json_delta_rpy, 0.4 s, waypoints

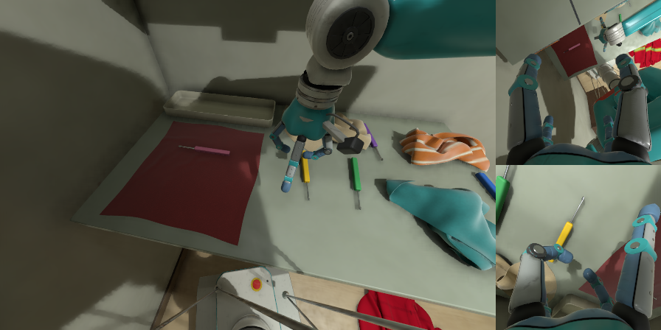R 368 -144 828, 0 0 -100, 50 86 0, 25, tips 0 -19 111, 95 0 110, 0 20 111, -94 0 111. L 417 32 1360, 0 0 -100, 0 -100 0, 126, tips 0 73 123, 73 0 123, 0 -73 123, -73 0 123. Base. Head -8 52. Camera 151 -10 1091, 61 -9 -79, -14 -99 0

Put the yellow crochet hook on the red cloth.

{"right": {"position": {"x": -11.1, "y": -34.0, "z": -14.3}, "rotation": {"roll": 0.1, "pitch": 0.1, "yaw": 14.5}, "thumb": {"thumb_x": 0.0, "thumb_y": 0.5, "thumb_z": 0.0}, "index": {"index_x": 1.9, "index_y": 0.0, "index_z": -1.8}, "middle": {"middle_x": 0.0, "middle_y": 0.1, "middle_z": -0.1}, "ring": {"ring_x": -3.0, "ring_y": 0.0, "ring_z": -3.0}}, "left": {"position": {"x": 0.0, "y": 0.2, "z": -0.2}}}
